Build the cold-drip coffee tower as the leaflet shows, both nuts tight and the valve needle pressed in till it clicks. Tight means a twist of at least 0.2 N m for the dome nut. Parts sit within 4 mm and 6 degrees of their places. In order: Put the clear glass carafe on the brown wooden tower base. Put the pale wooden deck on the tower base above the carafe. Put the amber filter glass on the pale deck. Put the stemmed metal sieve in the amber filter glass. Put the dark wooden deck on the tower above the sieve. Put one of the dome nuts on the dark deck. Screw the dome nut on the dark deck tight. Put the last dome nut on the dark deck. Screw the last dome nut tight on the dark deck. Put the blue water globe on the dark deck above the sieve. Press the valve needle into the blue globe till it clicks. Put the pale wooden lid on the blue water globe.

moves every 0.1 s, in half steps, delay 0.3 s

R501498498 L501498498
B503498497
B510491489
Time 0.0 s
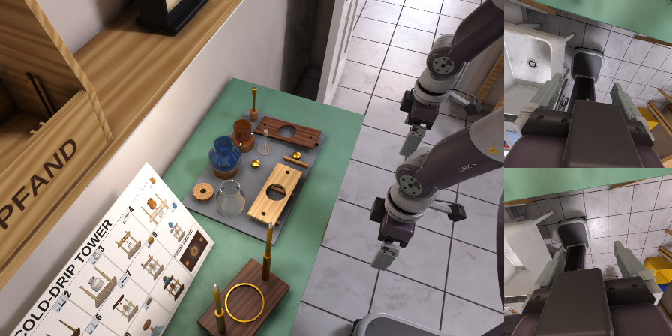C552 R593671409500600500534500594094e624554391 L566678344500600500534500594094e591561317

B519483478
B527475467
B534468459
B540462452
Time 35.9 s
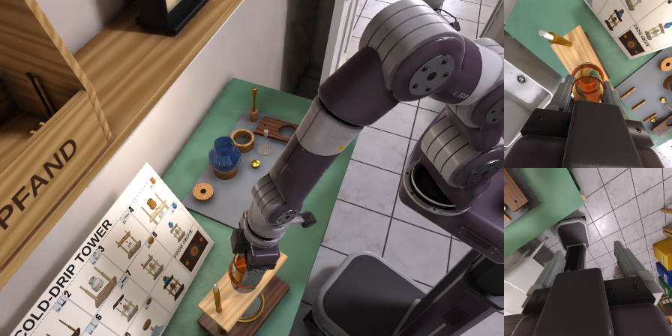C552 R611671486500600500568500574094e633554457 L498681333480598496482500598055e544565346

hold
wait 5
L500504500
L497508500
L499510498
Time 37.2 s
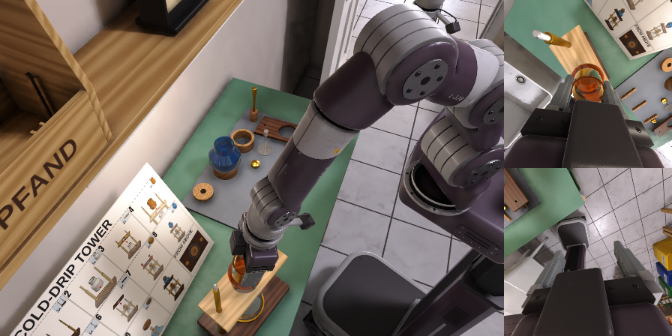C552 R611671486500600500568500574094e633554457 L498682333480598496483500598055e543566345

L497520500503500490500
L497522500503500490500
L498520501501500494500
L501512502500500497500
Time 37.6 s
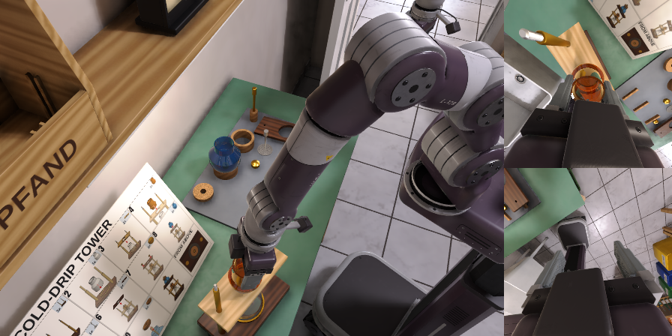C552 R611671486500600500568500574094e633554457 L498686333483598497483500598055e540568345

L503506500
hold
hold
hold
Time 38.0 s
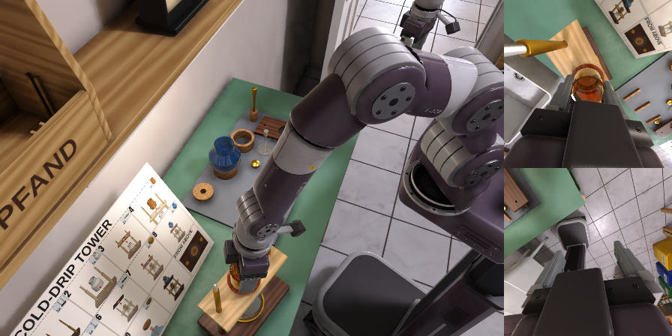C552 R611671486500600500568500574094e633554457 L497690333488599498483500598055e536572344

L503500500500500500516
hold
hold
hold
L504484499
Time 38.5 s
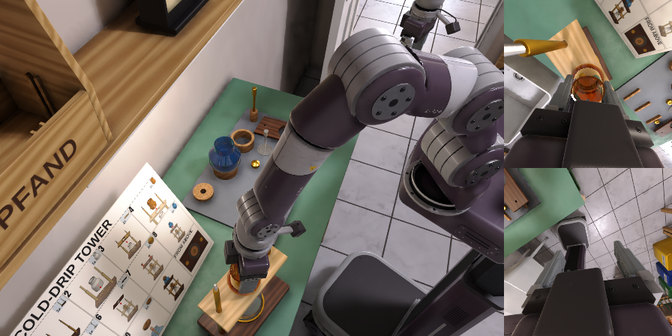C552 R611671486500600500568500574094e633554457 L497691333488599498483500598056e536572344

L506460501
L508448507
L508452514
L505466532502500499500
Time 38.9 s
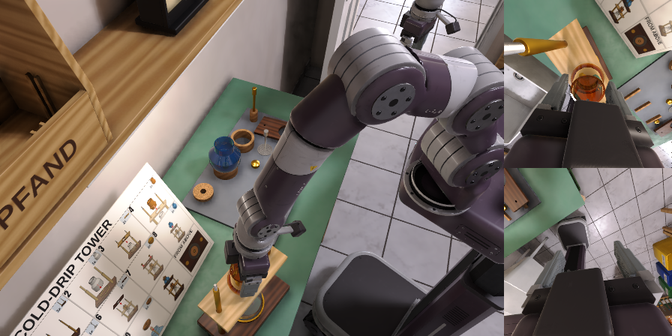C552 R611671486500600500568500574094e633554457 L497691333488599498483500598071e537572344

L503482562
L499494585502500496464
L496500598502502496500
L497506602503502498500
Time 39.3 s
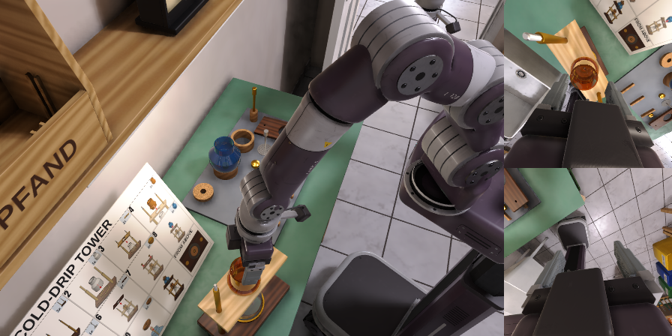C552 R611671486500600500568500574094e633554457 L498680337488599498483500598071e542565348

L501510604505502496500
L505514603
L507516602506502498500
L511518601
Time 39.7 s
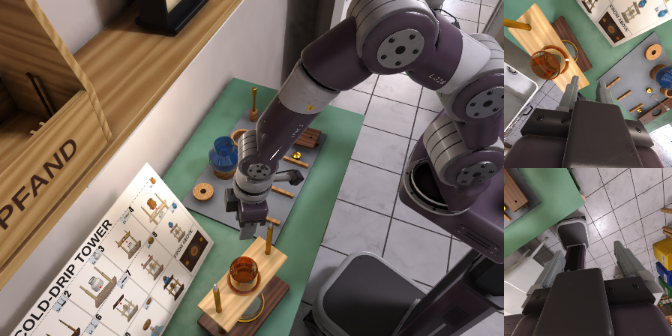C552 R611671486500600500568500574094e633554457 L497680357490600499483500599035e541565359

L514522598503502498500
L517524599503502495500
L522524598
L523524599503502498500
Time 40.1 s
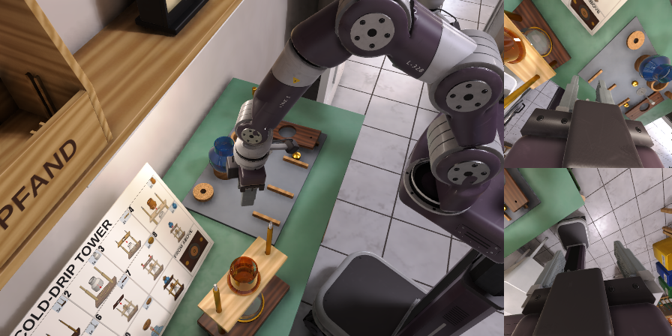C552 R611671486500600500568500574094e633554457 L498684380492600501484498599035e539568371

L523524602503502498500
L523524602502502496500
L523524602
L523524599502502499500
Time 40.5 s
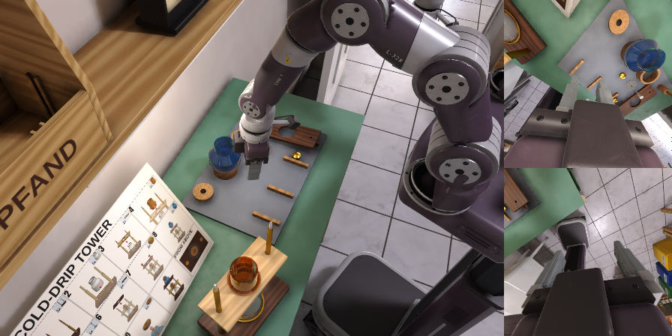C552 R611671486500600500568500574094e633554457 L502689401495600501485498599035e538573385

L525524595500502497500
L525526595
L522528595503502498500
L520530592502502499500
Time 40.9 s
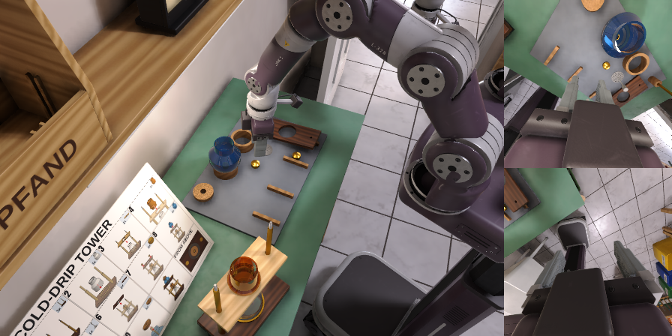C552 R611671486500600500568500574094e633554457 L506695424498600500487499599035e539580399

L518532580
L514532563502500499500
L511532540
L508526519
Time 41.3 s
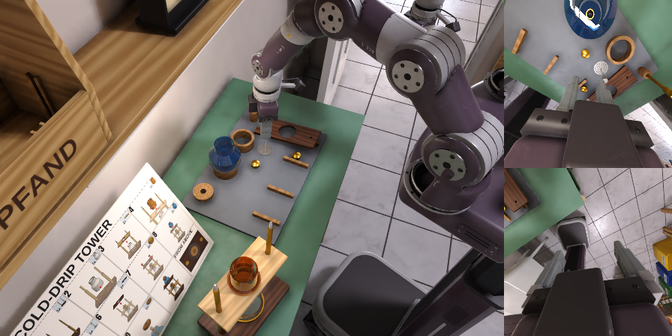C552 R611671486500600500568500574094e633554457 L510700442499600500487500599035e542591411

L502520506
L500514497
L499508496
L500504497
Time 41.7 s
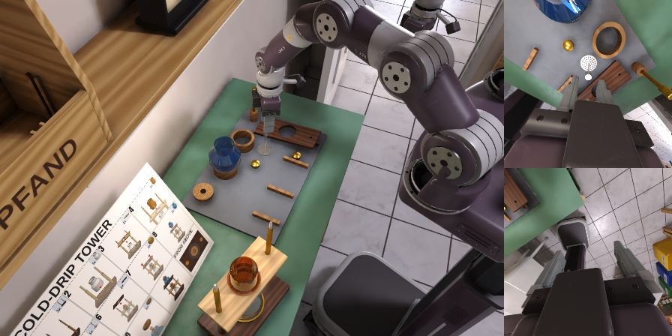C552 R611671486500600500568500574094e633554457 L513708455500600499487501599035e543600418

hold
hold
hold
hold
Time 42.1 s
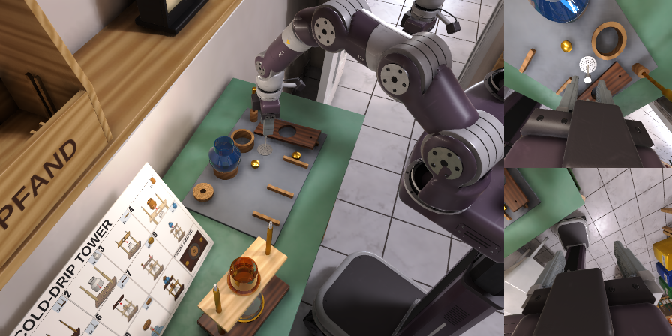C552 R611671486500600500568500574094e633554457 L513710454500600500488500599035e542601418

hold
L499498496
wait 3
L500510497
L499522496
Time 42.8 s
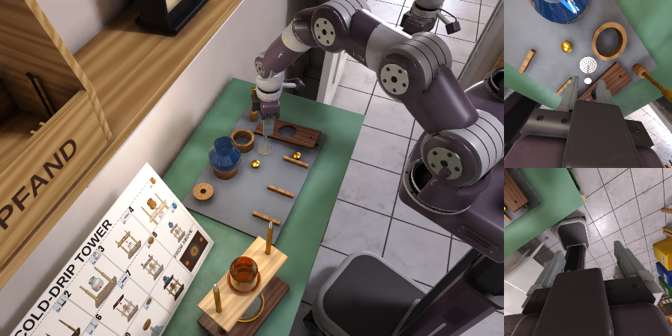C552 R611671486500600500568500574094e633554457 L513711454500600500488500599035e542601418

L498524497
L499518498500500500500
L502512499
L502508499
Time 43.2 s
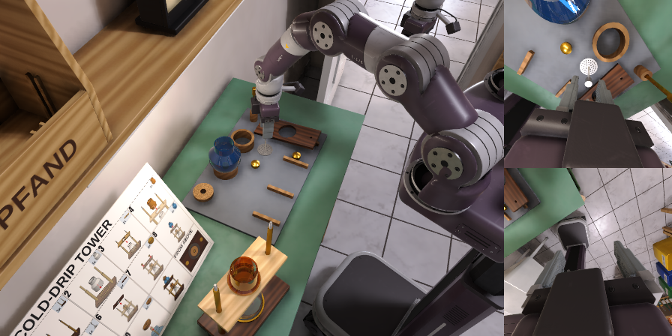C552 R611671486500600500568500574094e633554457 L513713454500600500488500599035e542604418

hold
hold
L500498497500500500472
hold
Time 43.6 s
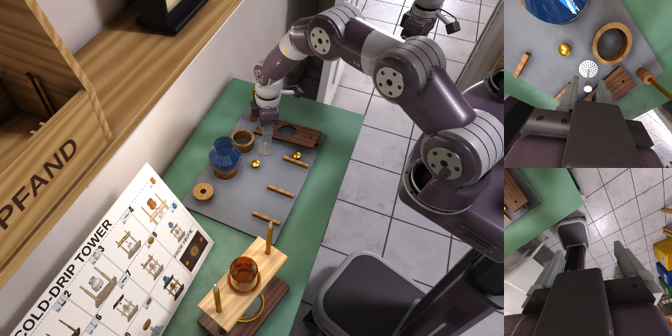C552 R611671486500600500568500574094e633554457 L512717454500600500488500599035e541607419

hold
L502498499
hold
hold
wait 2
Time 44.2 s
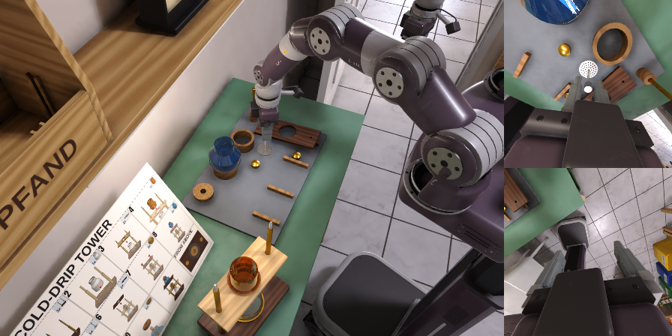C552 R611671486500600500568500574094e633554457 L512717454500600500488500599013e541607419

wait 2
L500474497
L499452493
L498448471
L493452447500500500500
L490452423
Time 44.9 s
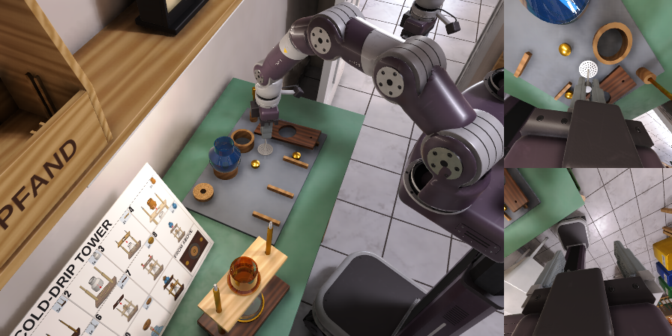C552 R611671486500600500568500574094e633554457 L512715454500600500488500599013e541605418

L489452406500498500500
L488450402501498502500
L488452402
L487454403498498501500
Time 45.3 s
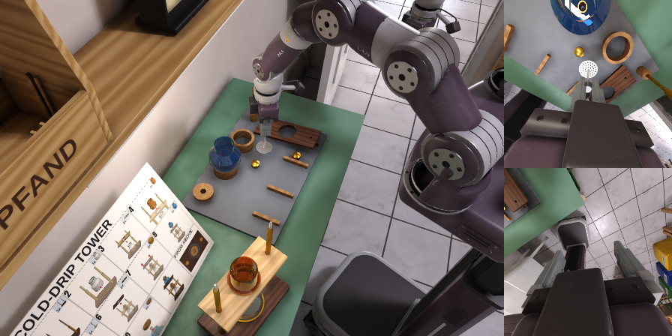C552 R611671486500600500568500574094e633554457 L511705446500600501488499599013e541592411

L486454402
L487456403
L491458402497500502500
L490458398498498504500
